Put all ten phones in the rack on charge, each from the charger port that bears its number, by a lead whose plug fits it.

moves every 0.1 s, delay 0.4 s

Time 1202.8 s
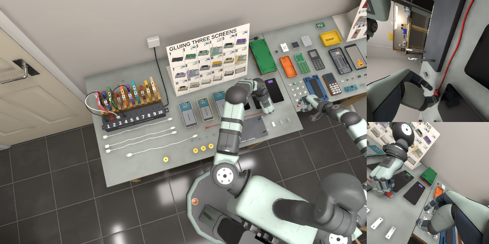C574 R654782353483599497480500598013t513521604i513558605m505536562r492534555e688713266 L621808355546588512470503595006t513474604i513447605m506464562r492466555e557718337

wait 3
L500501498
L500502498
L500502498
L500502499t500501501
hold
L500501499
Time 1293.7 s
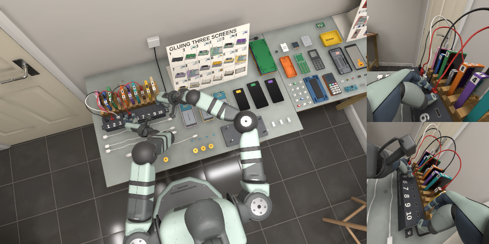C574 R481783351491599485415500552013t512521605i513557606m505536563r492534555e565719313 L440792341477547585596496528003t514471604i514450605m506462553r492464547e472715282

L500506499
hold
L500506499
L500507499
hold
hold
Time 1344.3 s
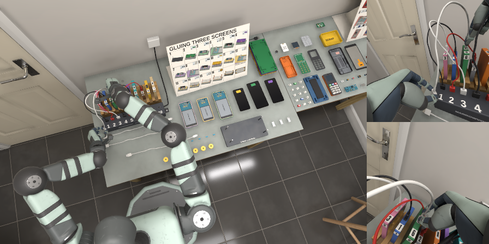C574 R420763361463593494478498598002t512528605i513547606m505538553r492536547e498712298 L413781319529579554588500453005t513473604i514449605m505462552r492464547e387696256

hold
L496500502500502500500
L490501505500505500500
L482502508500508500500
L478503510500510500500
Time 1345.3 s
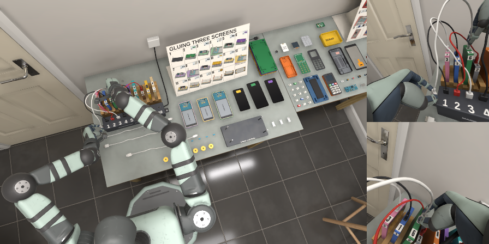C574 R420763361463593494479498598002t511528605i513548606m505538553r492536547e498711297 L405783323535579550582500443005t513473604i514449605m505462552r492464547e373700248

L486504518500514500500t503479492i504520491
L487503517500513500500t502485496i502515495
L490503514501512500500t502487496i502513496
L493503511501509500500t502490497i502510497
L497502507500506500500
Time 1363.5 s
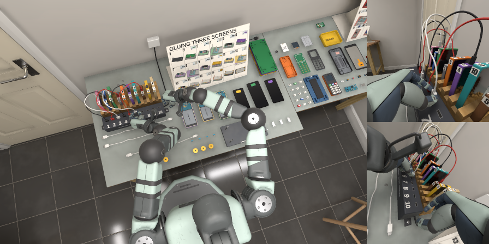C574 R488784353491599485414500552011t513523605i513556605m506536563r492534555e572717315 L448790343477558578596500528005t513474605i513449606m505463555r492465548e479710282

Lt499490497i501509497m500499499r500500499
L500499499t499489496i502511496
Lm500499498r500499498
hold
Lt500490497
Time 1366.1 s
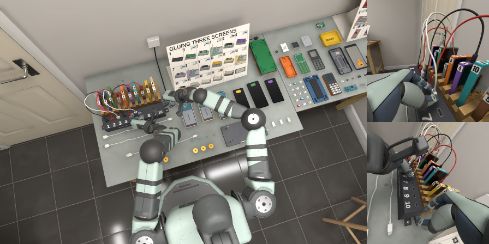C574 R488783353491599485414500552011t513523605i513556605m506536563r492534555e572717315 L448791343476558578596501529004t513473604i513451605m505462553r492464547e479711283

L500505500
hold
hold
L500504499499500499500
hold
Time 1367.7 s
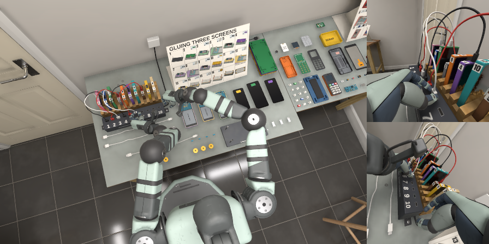C574 R488783353491599485414500552011t513523605i513556605m506536563r492534555e572717315 L448792343476558578596500529003t514473604i513451605m505462553r492464547e479712283

L500506499
Lt501466482i507532481
L500507499
hold
hold
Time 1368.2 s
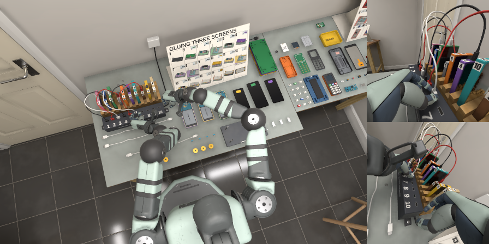C574 R488783353491599485414500552011t513523605i513556605m506536563r492534555e572717315 L448793343476558578596500529003t514473604i513451605m505462553r492464547e479713283

L499508499
hold
hold
hold
hold
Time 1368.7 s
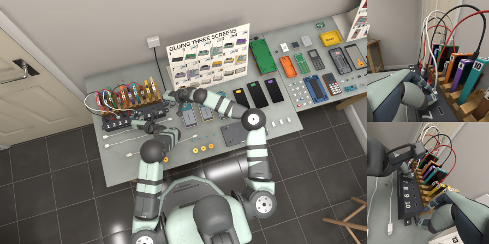C574 R489783353491599485414500552011t513523605i513556605m506536563r492534555e572717315 L448793343476558578596501529003t514473604i514451605m505462553r492464547e479713283

L499502499
L499503499t499473488i505525487e494503501
Lt500490497i502509497
Lt501500500i500501500
Lt501500500i500499500
Lt500500499
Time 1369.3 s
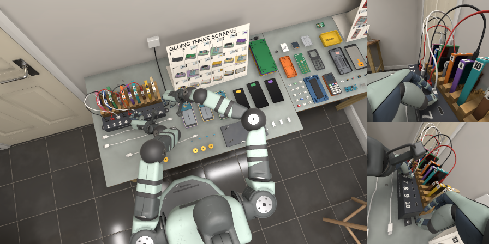C574 R489783353491599485414500552011t513523605i513556605m506536563r492534555e572717315 L448793343476558578596500529003t513473604i513451605m505462553r492464547e479713283

L500500499i500499499
Lt499501500i499498500
Lt499501500
hold
hold
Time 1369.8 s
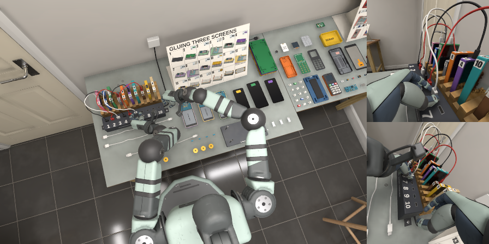C574 R488784353491598485414500552011t513523605i513556605m506536563r492534555e572717315 L447794343477559578596500529007t514476605i514449605m505462553r492464547e478714283

R504496498 L501496494
R508493496 L502492488
R514489494500503500500 L504487483498502501500m500501502r500501502
R518488492500507500500 L505485482496504502500i500499500m500501503r500501504
R521488490501511500500 L505483481494505503500m500501506r500501504
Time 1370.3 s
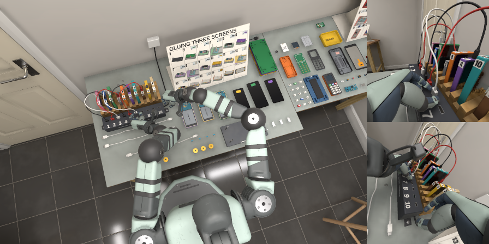C574 R488783353491599485414500552011t513523605i513556605m506536563r492534555e572717315 L448794343477559577596500529009t514477604i513447605m505462553r492464547e478713283

R521490490501513499500 L504484482493507504500t499499500i500499500m500500504r500501505
R519494490500511499500 L504488485491508505500m500500503r500501504
R516496491500508499500 L503492488490509506500m500500502r500501504
R514498492500506499500 L502494490490509506500
R512498492500505500500 L501495491490510505500m500500502
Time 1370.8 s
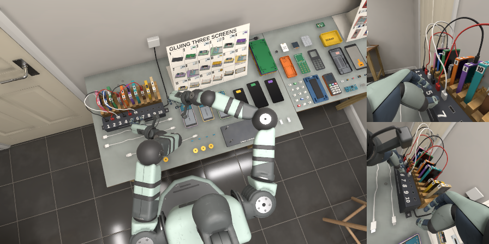C574 R498778350489599488422499563011t513523605i513556605m506536563r492534555e584712313 L450786334480564574598506521009t513476604i513446605m505463558r492465551e478703280

R511498491500504500500 L501495491490510505500m500500502
R510497492500504500500 L501496490490510505500m500500502
R509498493500504499500 L500496490490509506500m500500502
R508499493500504499500 L500496492490509506500
R508499493500504500500 L500497493490510505500
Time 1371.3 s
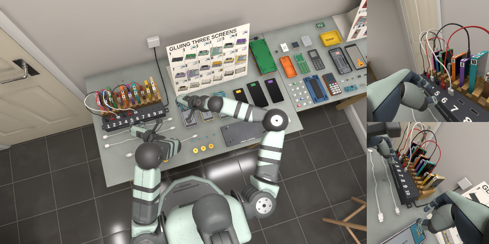C574 R505777346488599489430500571011t513523605i513556605m506536563r492534555e590711312 L452784329485574566598517504008t513476604i513446605m505464560r492466555e478697277

R509499493500504500500 L500497493490510505500
R508499493501504499500 L500497493490509506500
R508498494501504499500 L500497493490509506500
R507498494500504500500 L499498494490510505500
R507499494500504500500 L499498494489510505500
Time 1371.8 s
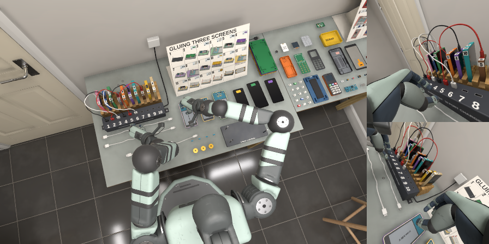C574 R510776343488599490436500577011t513523605i513556605m506536563r492534555e595709310 L452782325487584552595526481008t513476604i513446605m505464562r492466555e477691274

R506500493500504500500 L500498494489510506500
R507499493500504500500e504502500 L501498495490509506500
R507499494500504500500 L502499495490509505500
R507499495500504499500 L502499495490509505500
R507500495500504499500 L501500494490510505500
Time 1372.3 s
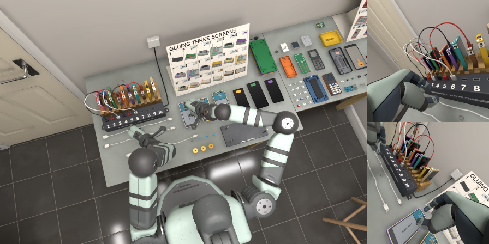C574 R514776341488599491441500581011t513523605i513556605m506536563r492534555e598708309 L452782322486591539588530462008t513476604i513446605m505464562r492466555e475687271

R508499494500504500500 L501499495490510506500
R508500494500503500500 L502500495490510506500
R508499494501503500500 L503500495490510506500
R507500495501503500500 L502501495490509505500
R507500495500503499500 L502501496490509505500
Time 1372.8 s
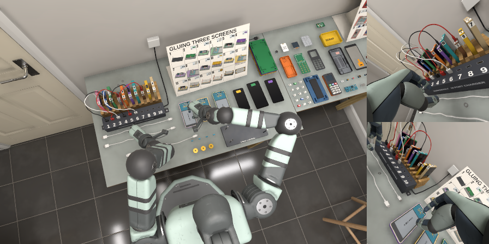C574 R518776338487599492448500585011t513523605i513556605m506536563r492534555e601708308 L453781319482596523575529440008t513476604i513446605m505464562r492466555e474683269

R506500495500504499500 L503502496489510505500
R506499495500504500500 L503502497489510506500
R507499495500503500500 L503503497490509506500
R507500495500503500500 L504503497490509505500
R507500495500503500500 L504503497490510505500
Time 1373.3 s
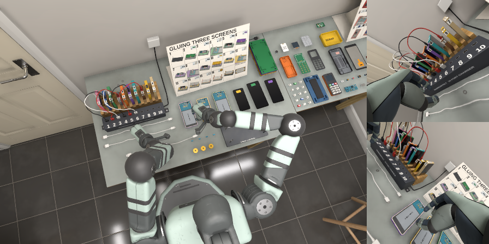C574 R522776336488599493453500588011t513523605i513556605m506536563r492534555e603707307 L454782317475596509560523424008t513476604i513446605m505464562r492466555e474681267

R507500495500503500500 L504504497490510505500
R506499495501503499500 L504505496490510506500
R505500496501503499500 L504505496490509506500
R505500496500503500500 L504505497491509505500e499505503
R505501496500503500500 L503504498492508504500e493506504
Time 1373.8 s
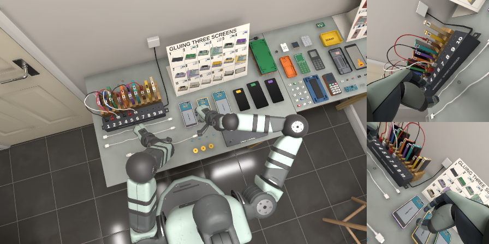C574 R525776334487599494457500590011t513523605i513556605m506536563r492534555e605707306 L456784316467594497546514412008t513476604i513446605m505464562r492466555e475681267

R503500496500502500500 L502503498493506503500e491506504
R501499497 L501502498495504502500
R501499498500501500500 L501501498e496504503
hold
L500500499500500500500
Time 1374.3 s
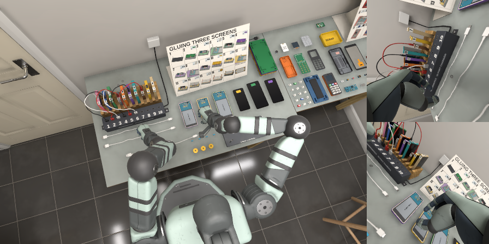C574 R529777333487599495462500593011t513523605i513556605m506536563r492534555e607707305 L458786314457590488530502405008t513476604i513446605m505464562r492466555e475683268

hold
hold
B500501500
B501508500
B502522500
B503538500
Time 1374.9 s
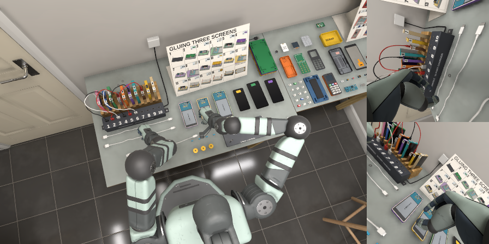C574 R529777333487599495463500593011t513523605i513556605m506536563r492534555e607707305 L458787314456589486528499404008t513476604i513446605m505464562r492466555e474684269

B504551501
B505558501
B505560501
B504555500
B503546500
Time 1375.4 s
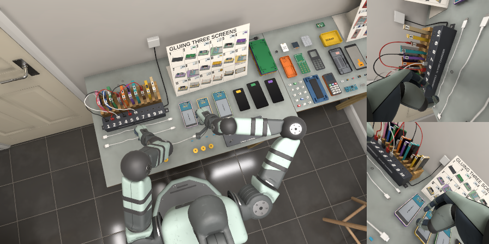C574 R523777331486599495463500593011t513523605i513556605m506536563r492534555e599707303 L452787313455588486528499404008t513476604i513446605m505464562r492466555e465684267

B502532500
B502517500
R503500500
hold
hold
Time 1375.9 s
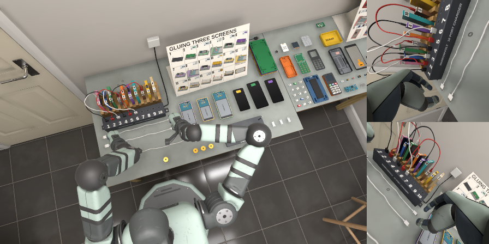C574 R490776324487599495463500593011t513523605i513556605m506536563r492534555e568707296 L420787306456589486528499404008t513476604i513446605m505464562r492466555e435684260

hold
hold
hold
hold
hold
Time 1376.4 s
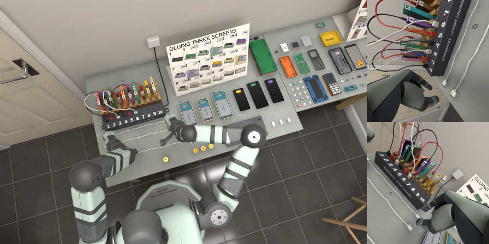C574 R489777324487599495463500593011t513523605i513556605m506536563r492534555e567707296 L419787306455588486528499404008t513476604i513446605m505464562r492466555e434684260

hold
hold
L498504499500500501500
L496509499500500503500
L494515500500499504500e501519514
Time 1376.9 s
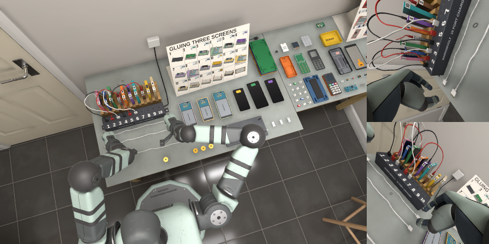C574 R489777324487599495463500593011t513523605i513556605m506536563r492534555e567707296 L418787306456589486528499404008t513476604i513446605m505464562r492466555e433684260

L493520500500499505500e497526518
L493525500500499506500e497533520
L493528499500499507500e499537520
L493527499500499506500e496536518
L494523498500500504500e493531514
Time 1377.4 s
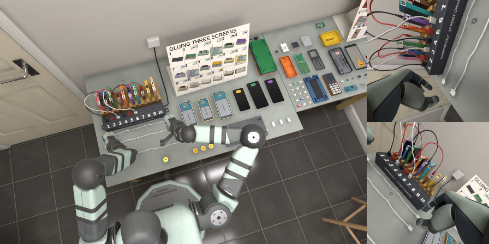C574 R489777324487599495463500593011t513523605i513556605m506536563r492534555e567707296 L417790306453587486529500404008t513476604i513446605m505464562r492466555e434687263

L495518498500500503500
L497513498
L499506498
hold
hold
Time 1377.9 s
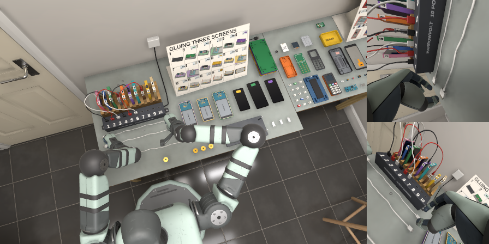C574 R489777324487599495463500593011t513523605i513556605m506536563r492534555e567707296 L413803306445582484530502405008t513476604i513446605m505464562r492466555e432704272

hold
L499501499
L499504499
L499505499
L499503499
L499502499
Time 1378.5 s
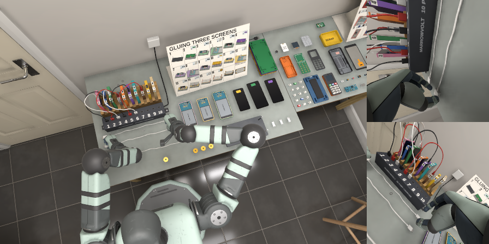C574 R489777324487599495463500593011t513523605i513556605m506536563r492534555e567707296 L413807306443581484530502405008t513476604i513446605m505464562r492466555e432707273

hold
L500502499
L500502499
L499502499
hold
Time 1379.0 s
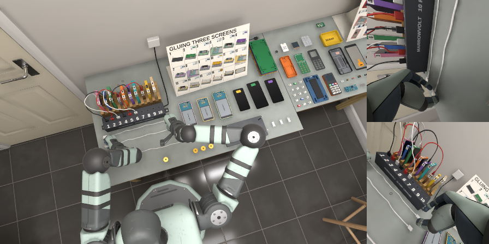C574 R489777324487599495463500593011t513523605i513556605m506536563r492534555e567707296 L412809306443581484530502405008t513476604i513446605m505464562r492466555e433709274

hold
hold
hold
Lt501500500
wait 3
Lt501497500i500503500
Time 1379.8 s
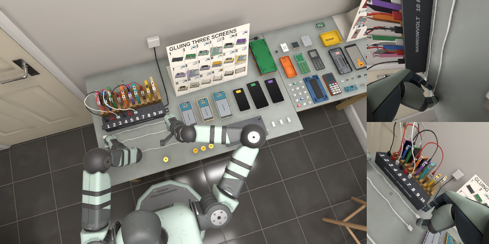C574 R489777324487599495463500593011t513523605i513556605m506536563r492534555e567707296 L412810306443581484530502405008t512476604i513446605m505464562r492466555e433710274

Lt501496500i501505500
hold
Li500504500
Lt501495499i500506498m500500499
Lt501490497i501511496m500500497r500500498
Lt502485495i502514494
Li502512495m500500497r500500497
Lt502485495i502513495m500500497
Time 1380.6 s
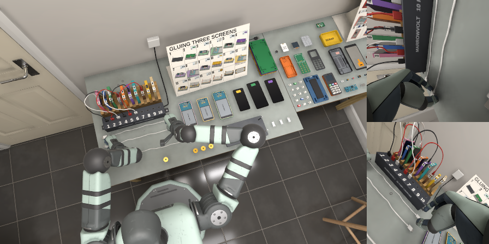C574 R489777324487599495463500593011t513523605i513556605m506536563r492534555e567707296 L412810306443581484530502405006t512474605i513449606m505464563r492466555e433710274

Lr500500498
Lm500500497r500500498
L500497499t503482494i503516494r500500498
R499500498 L501492499t504479492i504519492m500500497r500500498
R498502498 L501485499t503482494i503517494r500500498
R498503498500501499500 L502479499501500499500t502488496i502511496m500500498r500500498
R498503499 L503474500501500497500t502491497i502509497m500499498r500499498
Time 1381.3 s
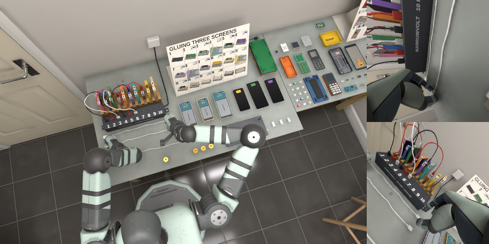C574 R489777324487599495463500593011t513523605i513556605m506536563r492534555e567707296 L412810306443581484530502405004t512473604i513450605m506463557r492466551e433710274

R498504499501501499500 L504470501501500495500
R498504498501501499500 L504468500501500494500
R498504497 L506468500502500494500r500499499
R498504498500501499500 L507468499502500494500
R499505498500501499500 L509467499502501494500
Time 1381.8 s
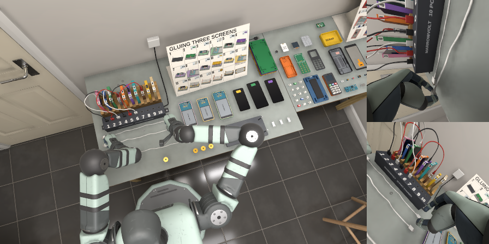C574 R488778324488599495464500593011t513523605i513556605m506536563r492534555e565707297 L414800306446583485530502405004t512473604i514450605m506463553r492465548e430699270

R498505498501501499500 L509468499501501494500
R498504498501501499500 L508469500501500493500
R498504498500502499500 L508469500501500493500e484482480
R498505498 L508468500502500493500
R498505498500501499500 L509468500502501493500
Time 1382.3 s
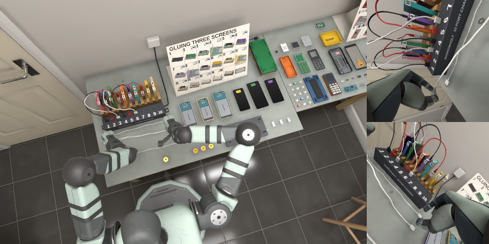C574 R488781324489599496465500594011t513523605i513556605m506536563r492534555e563707298 L417785307454588488530502405005t513473604i514450605m506462553r492464547e426687262

R499504498501501499500 L510468501502501493500
R499504498 L511469501501500493500
R499505498501501499500 L510469501501500493500
R498505498 L510469502502500494500
R498504498500501499500 L510469501502500494500
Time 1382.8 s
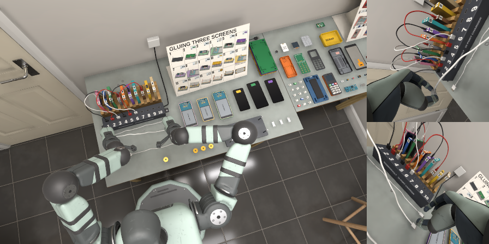C574 R487783323491600497468500595011t513523605i513556605m506536563r492534555e559708300 L423768307466594491529501404005t513473604i514450605m506462553r492464547e418675249

R498504499500501499500 L511470501502501494500
R498505499 L512470502501501494500
R499505498501501499500 L511471502501500494500
R499504498 L510473501501500495500e496496492
R499503498500501499500 L508478500501500496500
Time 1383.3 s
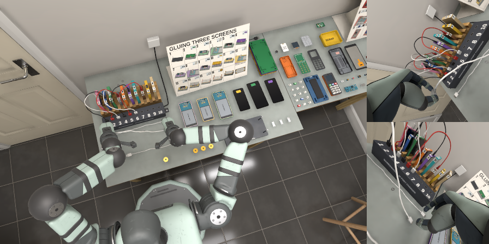C574 R486786323492600497469500595011t513523605i513556605m506536563r492534555e557708301 L428754309475597493529501404005t513473604i514450605m506462553r492464547e416670241

R499502499500501500500 L507484500501500497500
R500501499 L505490500501500498500
R500500499 L502495500
hold
hold
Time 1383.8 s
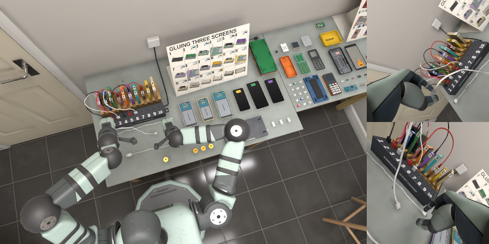C574 R486789323494600498471500596011t513523605i513556605m506536563r492534555e554709302 L434739310485599496528500404005t513473604i514450605m506462553r492464547e414667235

hold
hold
R498504499
R496510499501500500500
R492516499501499501500
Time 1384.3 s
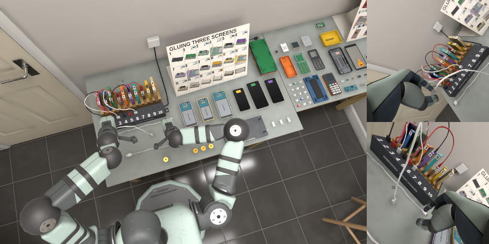C574 R486789323493600498471500596011t513523605i513556605m506536563r492534555e554709302 L435737311486599496528500404005t513473604i514450605m506462553r492464547e414667235

R488520499502498502500
R485521499502498502500
R483520498502498502500e487519507
R481517496502497502500 L500499498
R480514494502497502500
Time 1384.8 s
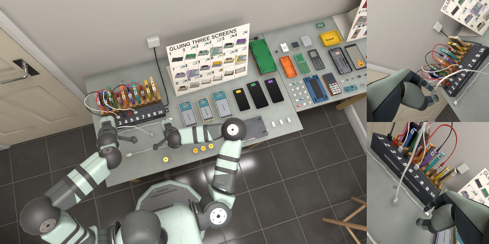C574 R483794323492600499470499595011t513523605i513556605m506536563r492534555e550713304 L435737311486599496528500404005t513473604i514450605m506462553r492464547e414667235

R480510493
R480507493
R483504493
R487502493
hold
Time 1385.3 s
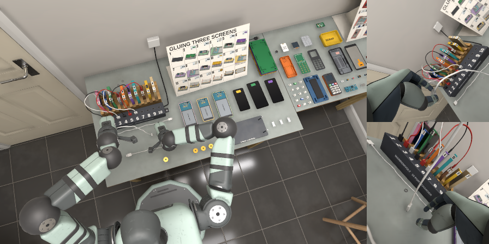C574 R475803322489599502467495594011t513523605i513556605m506536563r492534555e544719306 L435737310486599496528500404005t513473604i514450605m506462553r492464547e414666235

hold
hold
hold
hold
hold
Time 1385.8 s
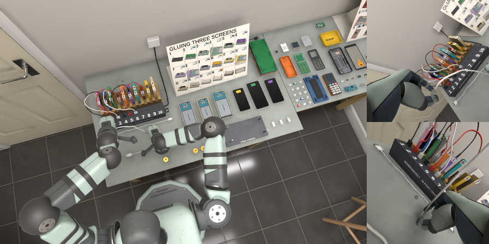C574 R467805319489599502466495594011t513523605i513556605m506536563r492534555e535721307 L435737310486599496528500404005t513473604i514450605m506462553r492464547e414666235

hold
R501500500
Rt500502500i500499500
Rt500506500i501495500
hold
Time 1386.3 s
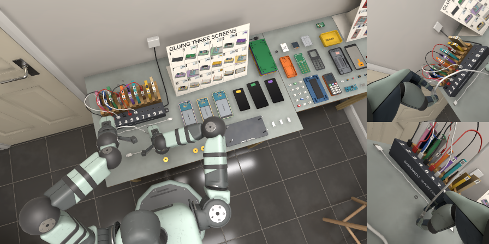C574 R468805319489599502466495594011t513523605i513556605m506536563r492534555e535721307 L435737310486599496528500404005t513473604i514450605m506462553r492464547e414666235

Rt500506500i501495500
Rt500505500i500495500
Rt500502500i500499500
Rt500505498i500495498m500500499
Rt500509497i501491497m500500497r500500497
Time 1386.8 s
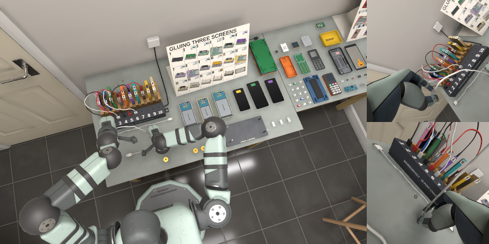C574 R468805320489599502466495594004t513528605i513552605m506537563r492534555e535721307 L435737310486599496528500404005t513473604i514450605m506462553r492464547e414666235

hold
Rt501509497m500500497
Rm500500497r500500498
Rr500500498
hold
